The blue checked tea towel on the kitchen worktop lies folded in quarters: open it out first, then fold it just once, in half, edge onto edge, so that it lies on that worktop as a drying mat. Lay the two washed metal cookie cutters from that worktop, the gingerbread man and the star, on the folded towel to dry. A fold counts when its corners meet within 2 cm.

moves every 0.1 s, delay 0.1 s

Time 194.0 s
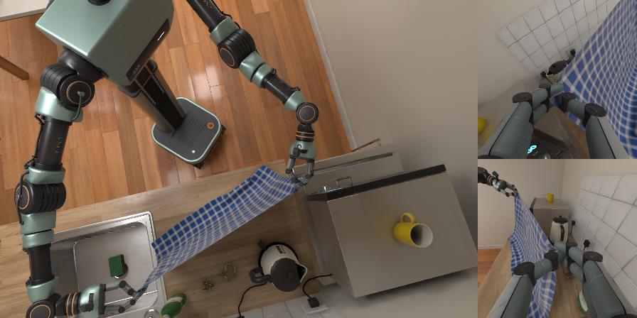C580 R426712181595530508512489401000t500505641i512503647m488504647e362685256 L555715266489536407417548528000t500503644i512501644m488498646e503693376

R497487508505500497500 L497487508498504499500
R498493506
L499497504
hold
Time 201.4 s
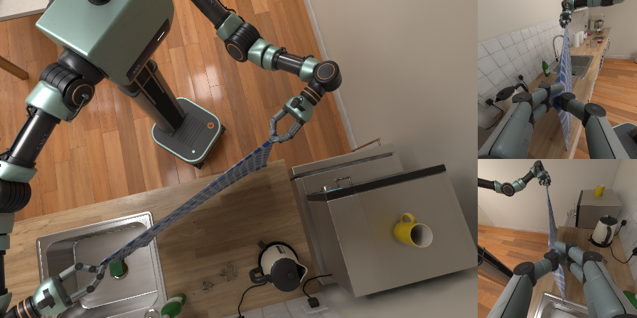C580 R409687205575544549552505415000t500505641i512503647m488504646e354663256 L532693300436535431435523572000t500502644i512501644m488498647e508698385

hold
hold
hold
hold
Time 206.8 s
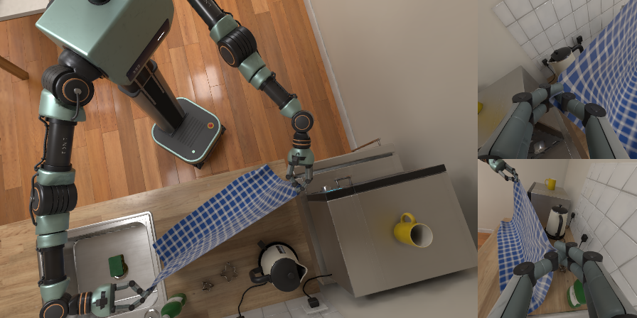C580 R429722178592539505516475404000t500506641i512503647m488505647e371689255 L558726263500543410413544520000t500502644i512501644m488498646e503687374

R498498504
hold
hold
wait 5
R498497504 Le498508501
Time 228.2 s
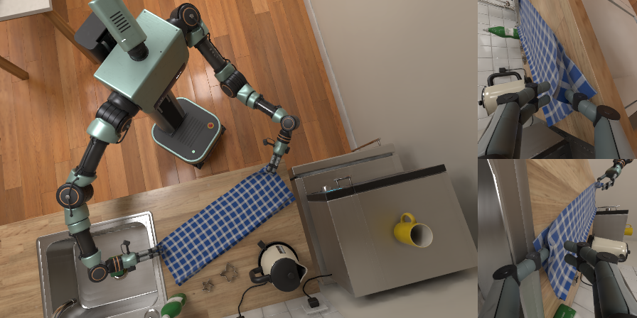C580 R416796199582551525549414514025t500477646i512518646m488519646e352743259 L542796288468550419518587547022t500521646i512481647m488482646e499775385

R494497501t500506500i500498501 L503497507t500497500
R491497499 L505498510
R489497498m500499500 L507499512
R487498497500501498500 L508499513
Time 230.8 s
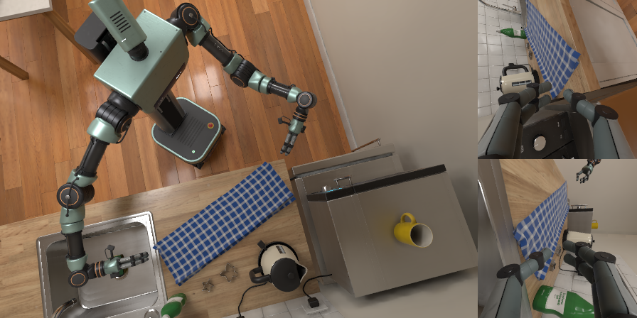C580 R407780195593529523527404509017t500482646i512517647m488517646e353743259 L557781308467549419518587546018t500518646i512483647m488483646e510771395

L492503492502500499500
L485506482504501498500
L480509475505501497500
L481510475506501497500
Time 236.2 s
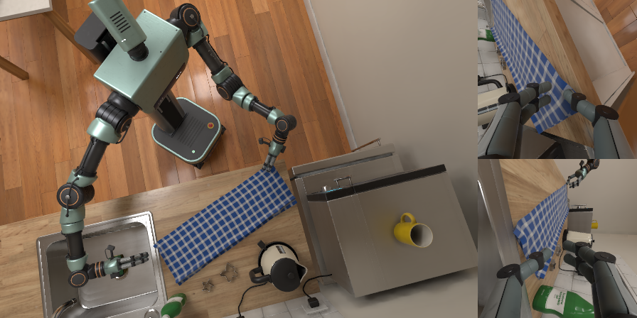C580 R407780195593528523527404509017t500482646i512517647m488517646e353743259 L538798292472568432526573563018t500518645i512483647m488483646e495776382

L499500501
L501500501
L503500501
L505500501
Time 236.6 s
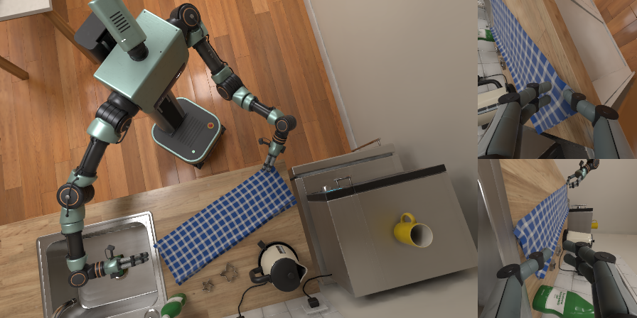C580 R407780195593529523527404509017t500482646i512517647m488517646e353743259 L539799292472568432526573563017t500517645i512483647m488483646e495776381

L506500501
L506500501t500501501
L506499501
L505500501t500502501
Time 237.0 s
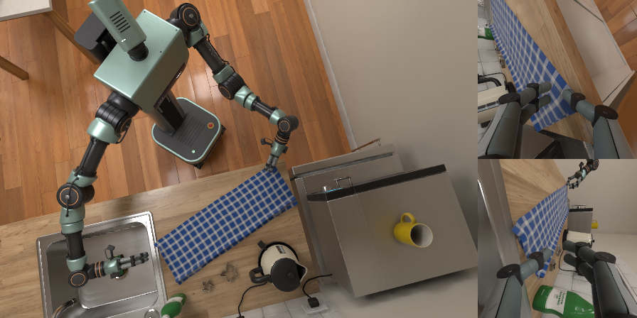C580 R407780195593529523527404509017t500482646i512517647m488517646e353743259 L541799292472568432526573563016t500516645i512483647m488483646e497774382

L503500501
Lt500503501
L501499501
Lt500504501
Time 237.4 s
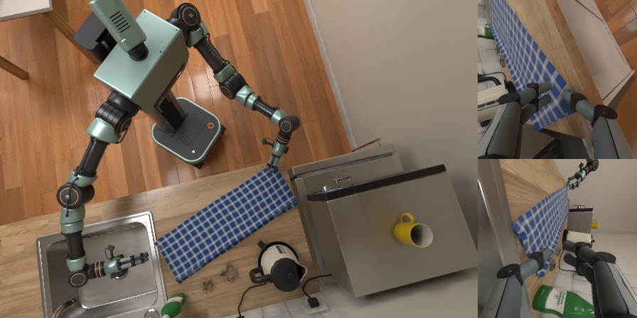C580 R407780195593529523527404509017t500482646i512517647m488517646e353743259 L542799292472568432526573563016t500516645i512483647m488483646e498773382

hold
Lt500504501
L500498502
L499496502t500504501
L500493502t500504501
L502490501
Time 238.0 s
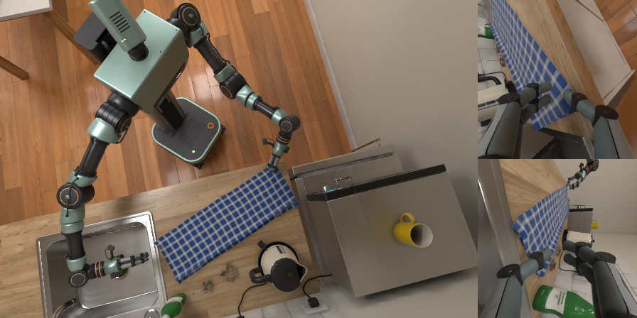C580 R407780195593528523527404509017t500482646i512517647m488517646e353743259 L543799292472568432526573563018t500518646i512483647m488483646e498772382

L506488500t500499500
L512490500
L518492499t500497499
L517495498
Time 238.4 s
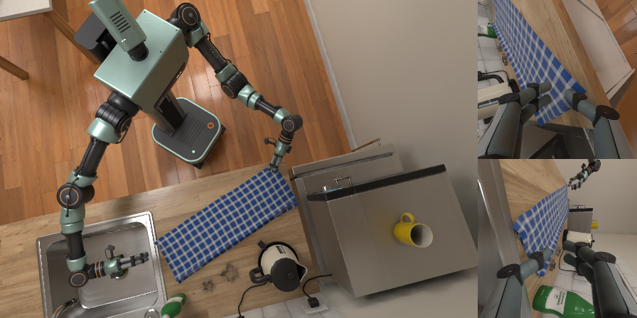C580 R407780195593528523527404509017t500482646i512517647m488517646e353743259 L545795291472568432526573563019t500519646i512483647m488483646e501769381

L513496498
L507497500
hold
hold
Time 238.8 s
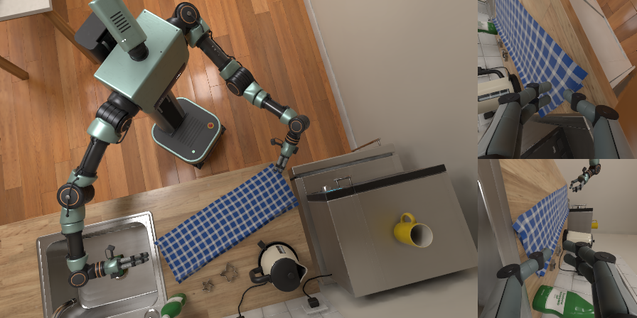C580 R408780195593529523527404509017t500482646i512517647m488517646e353743259 L551794290472568432526573563018t500518645i512483647m488483646e506761381

hold
R513501509500496500500
R526504516499493501500
R534505519499492501500
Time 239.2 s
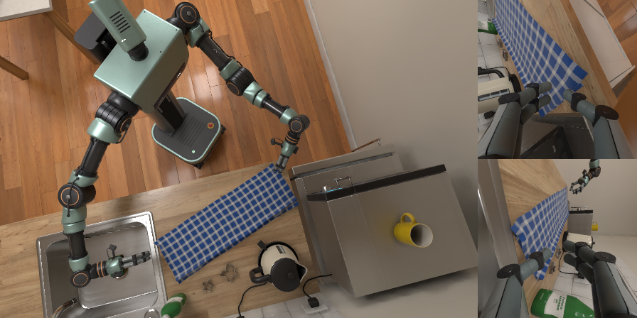C580 R411780197592528527527404509017t500482646i512517647m488517646e353744259 L551794290472568432526573563018t500518645i512483647m488483646e506761381

R534504521498491502500
R535502522498491502500
R536501523498491502500 L499499501
R536500524497492502500
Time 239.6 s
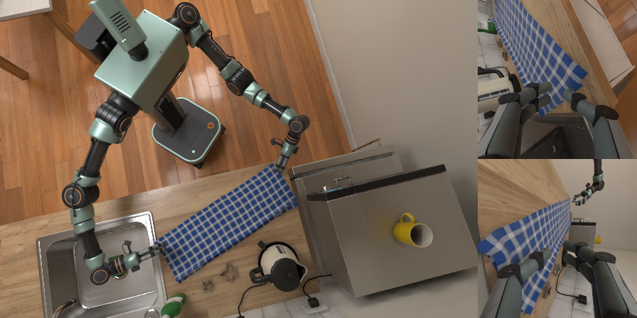C580 R426783205587532537528405515017t500482646i512517647m488517646e355748259 L551794290472568432526573563018t500518645i512483647m488483646e506761381

R537499526497492502500
R537497527497492502500
R538496528497492502500
R538496529496492502500
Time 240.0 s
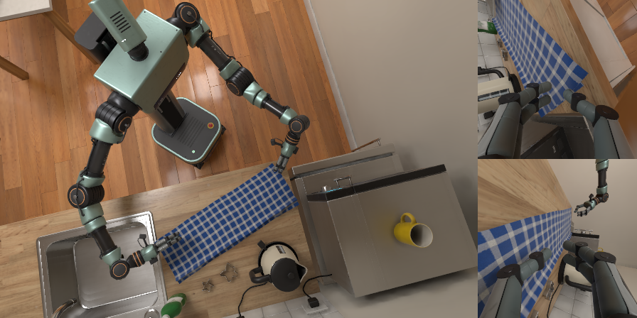C580 R441783215581536546528407522017t500482646i512517647m488517646e357752259 L551794290472568432526573563018t500518645i512483647m488483646e506761381

R538496530496493502500
R537496531496493502500
R537495532496493501500
R538495534496494501500
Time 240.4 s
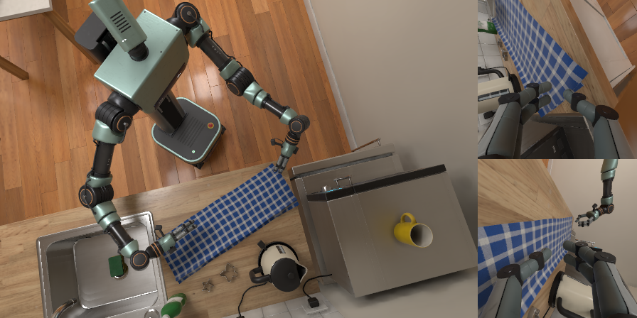C580 R457782227574541553528409531017t500482646i512517647m488517646e363759259 L551794290472568432526573563018t500518645i512483647m488483646e506761381

R538496535496495501500
R537496535495495501500 L499499503
R537497535495495501500 L498499504
R537498537495495501500 L498500505
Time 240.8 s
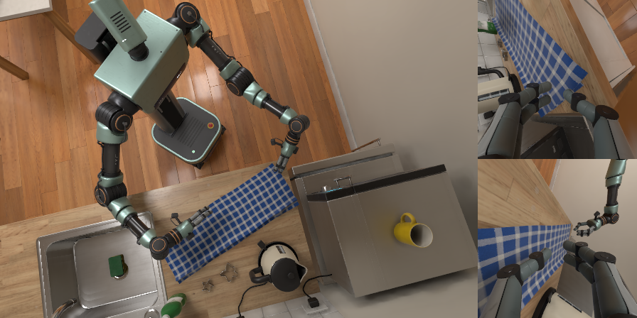C580 R473781241569546556527412539017t500482646i512517647m488517646e373768261 L551794290472568432526573563018t500518645i512483647m488483646e506761381

R538498538495496500500 L498502505
R537499537495497500500 L498503504
R537501537495497500500 L498503504
R536502537495497501500 L498503504
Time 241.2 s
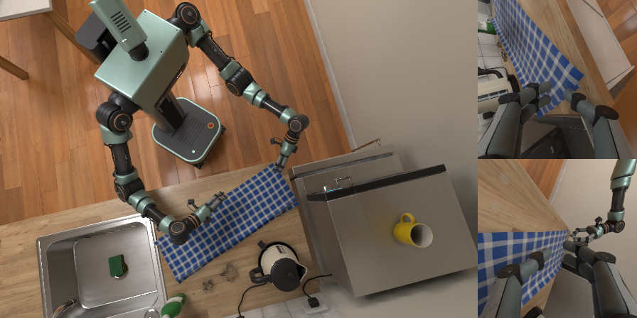C580 R489781257566550556525415546017t500482646i512517647m488517646e387778266 L551795291472568432526573563018t500518645i512483647m488483646e505763381

R536502537495498501500 L499503504
R536503537494498500500 L499503503
R535505536494498500500 L499503503
R533506534494499501500 L499503502
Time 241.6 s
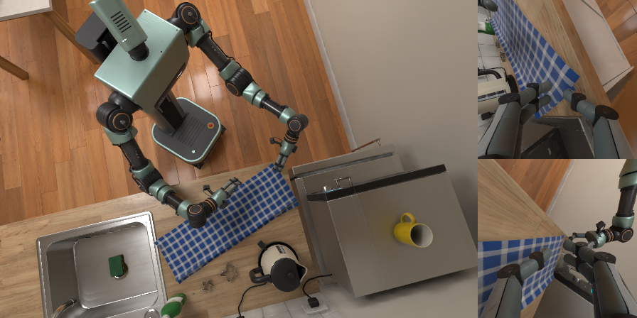C580 R504783271564555554524419554017t500482646i512517647m488517646e405787276 L551797292472568432526573563018t500518645i512483647m488483646e505764382

R531507532495500501500 L499502502
R529509529495500501500 L499502501
R528511526494500501500 L498502501
R526513523494500501500 L499502501
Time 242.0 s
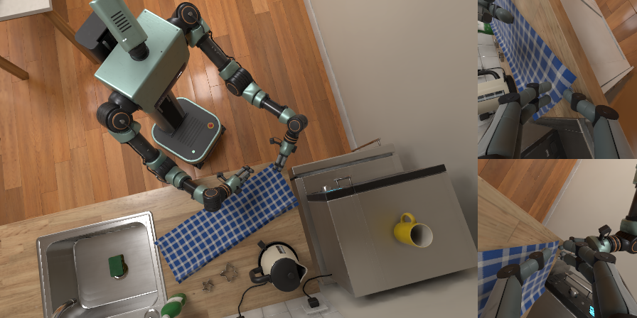C580 R518787284562559551525423560017t500482646i512517647m488517646e420791289 L551799292472568432526573563018t500518645i512483647m488483646e505765382

R524514520494501501500 L499502502
R520514516494501501500
R517514513494501502500 L498501501t500501501
R513514509495501502500 Lt500502501
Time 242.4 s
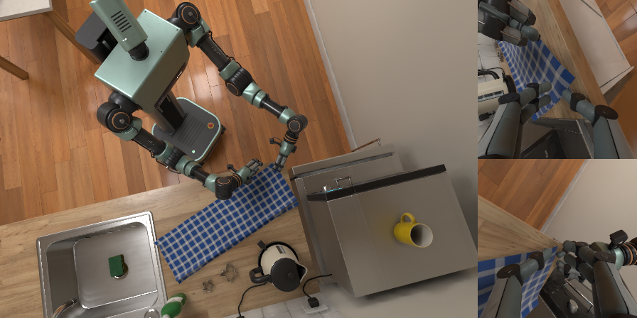C580 R527794291562565545526429566017t500482646i512517647m488517646e430792301 L551799292472568432526574562016t500516645i512483647m488483646e505765382

R510512506495501501500
R504507503 Lt500504501
R501502501 Lt500504502
hold
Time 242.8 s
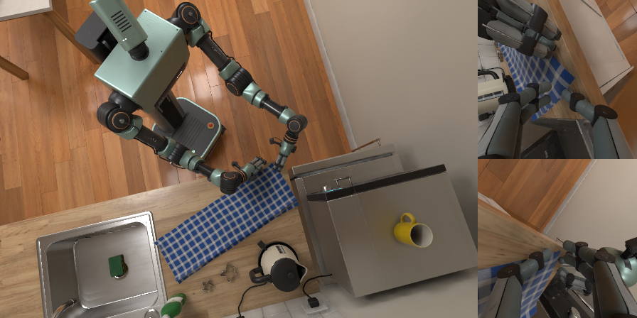C580 R531798293561568541528433569017t500482646i512517647m488517646e433792307 L551800292472568432526574562015t500515645i512483647m488483646e505765382

Lt500505502
L499500501
Lt500506502
R499499500
R499500498
R499500498 Lt500506501
Lt500507501
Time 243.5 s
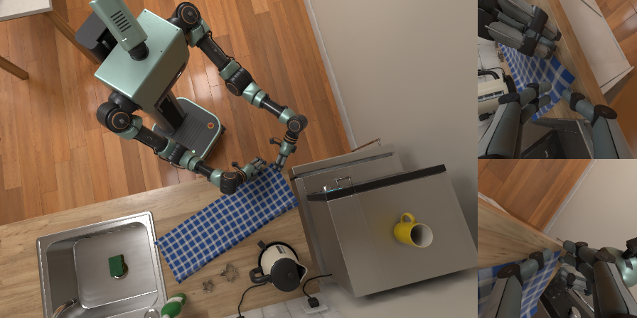C580 R531798293561568541528433569017t500482646i512517647m488517646e433792306 L551799292472568432527574562016t500516645i512483647m488483646e505765382

hold
Lt500507502
hold
R499501501
R500502500
R501502499
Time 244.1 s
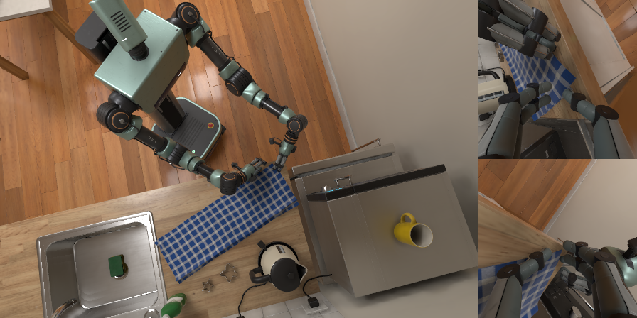C580 R531798293561568541528433569017t500482646i512517647m488517646e433792306 L550799292472568432526574562017t500517645i512483647m488483646e505765382

R501501498
R502501498
R503500497t500499500 Lt500507503
R503500496
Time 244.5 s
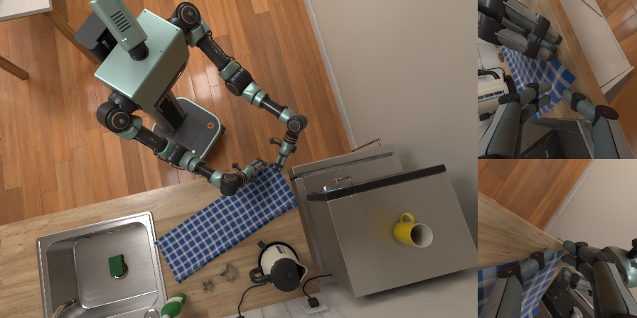C580 R531799292561568541528433569016t500484645i512517647m488517646e433792306 L550799292472568432527574562017t500517645i512483647m488483646e505765382

R503500496t500498500
R504500496
R504499496t500497501
R504499497
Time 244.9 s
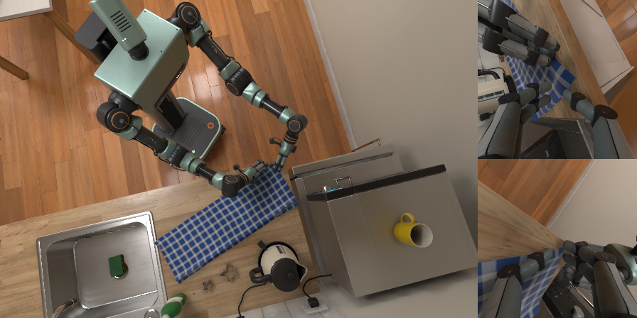C580 R533799290561568541528433569016t500484645i512517647m488517646e434790304 L550799292472568432527574562017t500517646i512483647m488483646e505765382

R503500498t500497501
R503500498
R502500498 Lt500508501
hold
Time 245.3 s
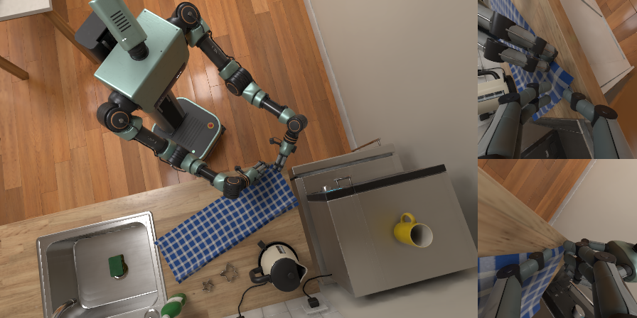C580 R535799289561568541528433569016t500483645i512517647m488517646e435789303 L550799292472568432527574562017t500517646i512483647m488483646e505765382

Rt500496501
hold
Rt500496502
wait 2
R499497501499499500500
R499494502498498500500
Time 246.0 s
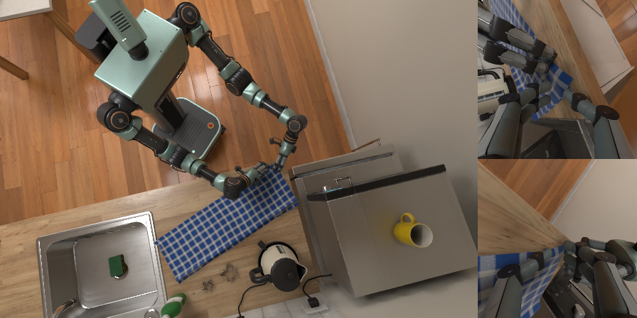C580 R535799288561568541528433569017t500483646i512517647m488517646e436789303 L550799292472568432527574562018t500518645i512483647m488483646e505765382

R499492506496496498500t500496501 Lt500507503
R499492510494493496500t500500499
R501495516492491495500t500502499
R505498519491491494500t500503499
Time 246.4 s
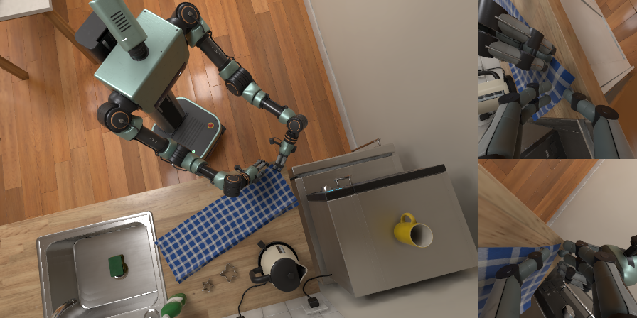C580 R534797291561568541520437575020t500480646i512517647m488517646e436789304 L550799292472568432527574562018t500518646i512483647m488483646e505765382

R509501520492491495500
R510503517493491495500 Lt500507502
R510504513494493496500
R508505509495495497500
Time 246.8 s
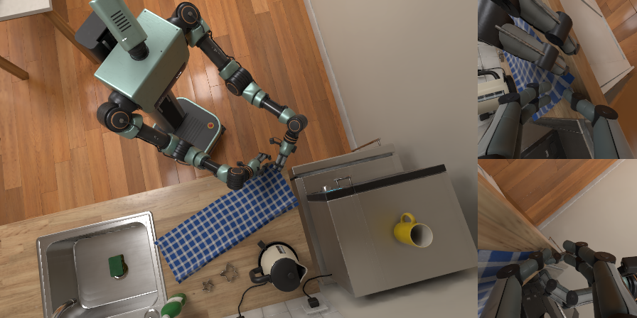C580 R538798298561568541505446584018t500482646i512517647m488517646e439789310 L551799292472568432526574562017t500518646i512483647m488483646e505765382

R505503505497497498500
R503502503
hold
hold
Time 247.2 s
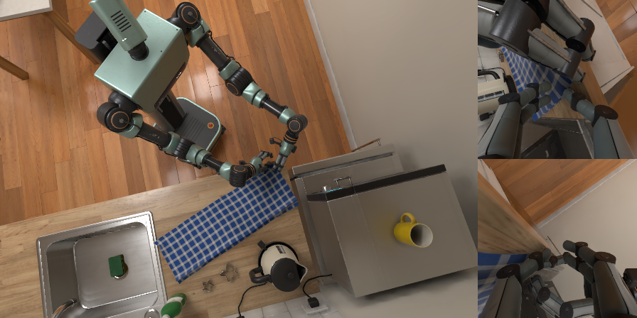C580 R540799300561568540501449586018t500482646i512517647m488517646e440789313 L551799292472568432527574562017t500518646i512483647m488483646e505765382

Lt500506501
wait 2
R500501500
R501502500
R502502499
R502502498
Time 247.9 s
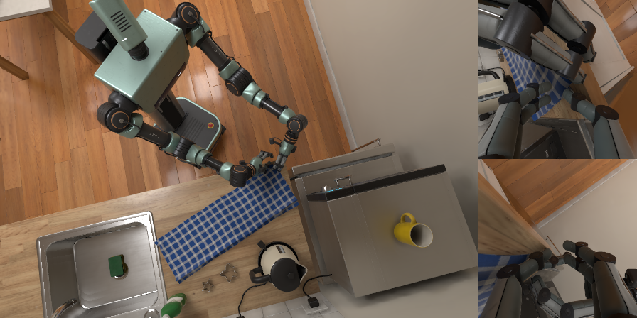C580 R541800300561568540501448586017t500483645i512517647m488517646e440788313 L550799292472568432526574562017t500517645i512483647m488483646e505765382

R503501497 Lt500506502
R503501496t500497501
R504500495t500496501
R504500495
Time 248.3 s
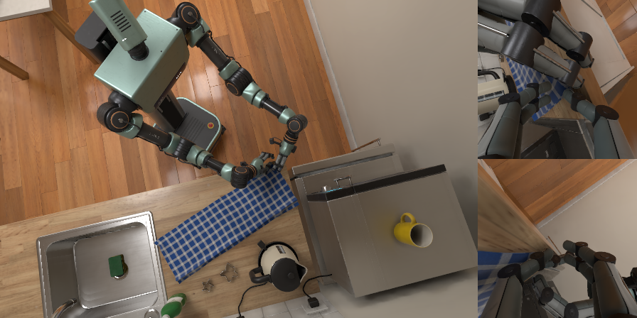C580 R542800299561568541501448586015t500485645i512517647m488517646e441787311 L550799292472568432527574562017t500517645i512483647m488483646e505765382

R503500495t500495502
R503500495t500495502
R503500496t500494502
R502501496
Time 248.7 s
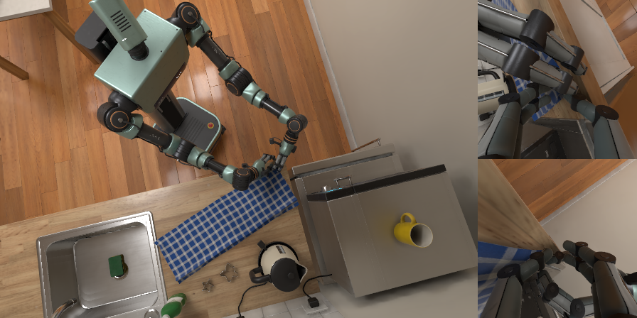C580 R544800297561568541501448586016t500484645i512517647m488517646e442786309 L550799292472568432527574562017t500517645i512483647m488483646e505765382

R502501497
R501501497t500494502
hold
Rt500493502
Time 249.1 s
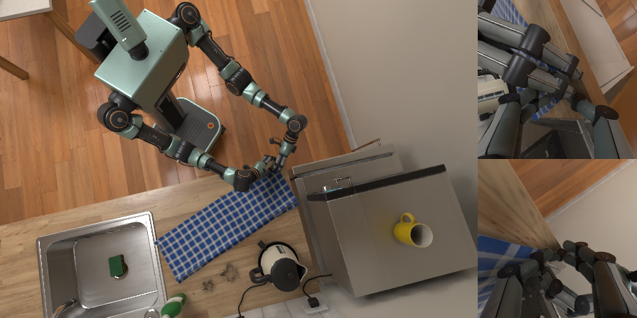C580 R545800295561568541501448586016t500484645i512517647m488517646e443785308 L550799292472568432527574562017t500517645i512483647m488483646e505765382

R500501500
hold
Rt500493502
R500500500t500492502 Lt500505502
R499498500
R498496501
R496494501
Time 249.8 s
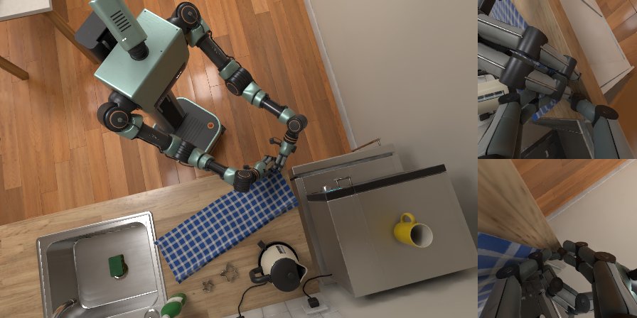C580 R545799295561568540501448586018t500481646i512517647m488517646e443785308 L551799292472568432527574562017t500517645i512483647m488483646e505765382

R490493503t500497501
R484491503t500501500
R477490502t500505499
R472489498t500505499 Lt500506502
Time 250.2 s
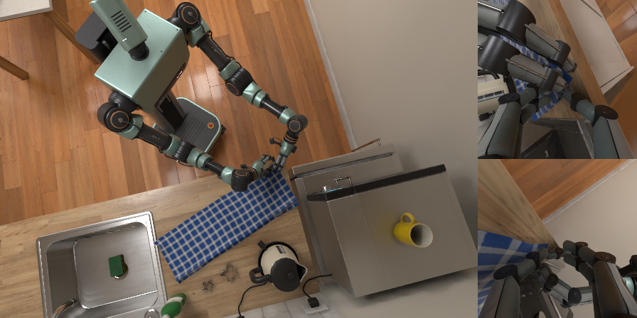C580 R541797296561568540501449586023t500477647i512517647m488517646e441787309 L551799292472568432526574562017t500517645i512483647m488483646e505765382

R472491495t500504499
R476493493
R482495494
R489496496
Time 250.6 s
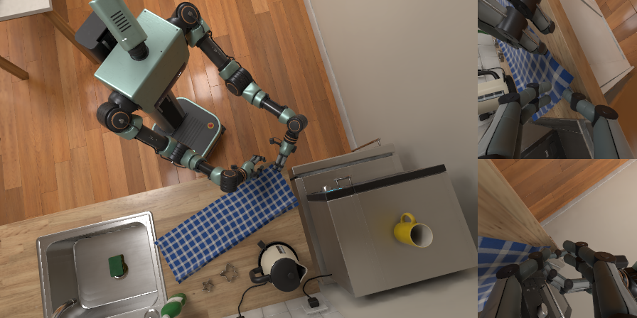C580 R530793294561568540501449586018t500482646i512517647m488517646e435791307 L551799292472568432527574562017t500517645i512483647m488483646e505765382

hold
R498499500
Lt500506502
hold
R500499500500501501500
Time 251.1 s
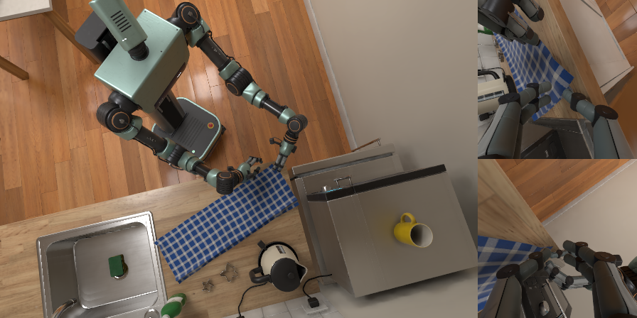C580 R527793293561568540501448586018t500482646i512517647m488517646e433792305 L551799292472568432526574562017t500517645i512483647m488483646e505765382

R501498497504504502500
R502496493508508503500
R503495491511512504500
R504494491512513505500
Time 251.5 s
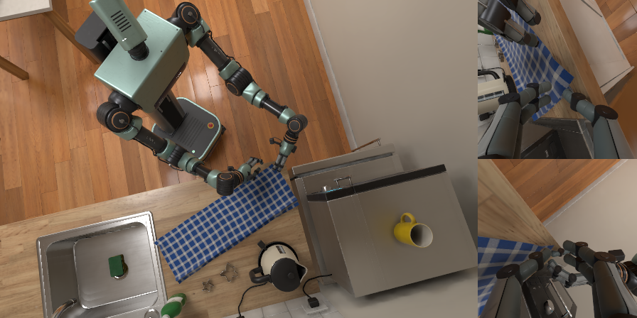C580 R528792291561568541508444582018t500482646i512517647m488517646e433791304 L551799292472568432526574562017t500517645i512483647m488483646e505765382

R504494491512514505500
R504495491512514505500
R505497491513514505500 Lt500507502
R506497490513514505500
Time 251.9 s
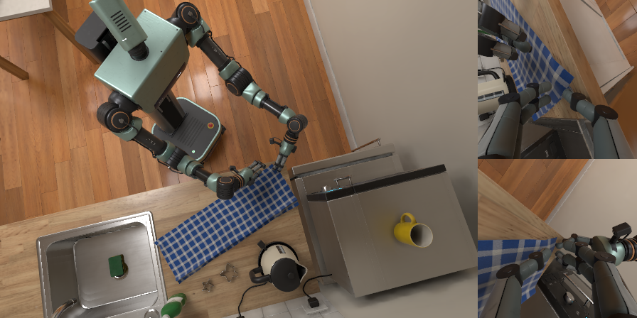C580 R530790287564565540527432568018t500482646i512517647m488517646e433790300 L551799292472568432527574562017t500517645i512483647m488483646e505765382

R506498490512514505500
R506497491513514505500
R506499491513514505500
R507499490512514505500
